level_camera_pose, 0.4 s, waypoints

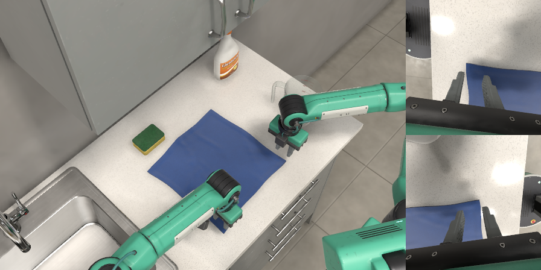R 223 1309 795, 0 100 1, 76 0 -65, 32. L 22 1317 561, 0 100 -1, -69 0 72, 32. Camera 1378, -2 84 55, 100 3 0
R556827449500600501576500435032 L505829390500600499431500572032

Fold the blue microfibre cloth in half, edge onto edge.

R554834448500600501576501435032 L507835390500600500423500564032
